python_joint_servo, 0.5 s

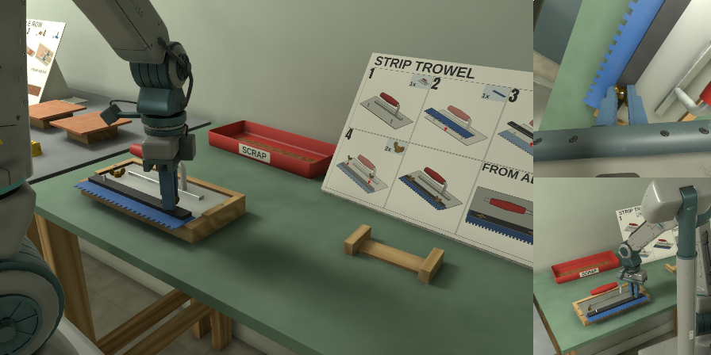R joints 8 4 32 129 -3 47 76, 377 132 56, 0 0 -100, 78 63 0, 12. Torso joints 381. Base. Camera -32 -436 396, 69 60 -40, 66 -75 1
arm.servo_j([0.144, 0.070, 0.555, 2.256, -0.047, 0.829, 1.329])
arm.gripper.move(0.012)
torso.move(0.381)
base.move(0.000, 0.000, 0.000)

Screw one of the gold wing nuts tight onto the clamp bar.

arm.servo_j([0.119, 0.068, 0.529, 2.255, -0.043, 0.828, 1.669])
arm.gripper.move(0.042)
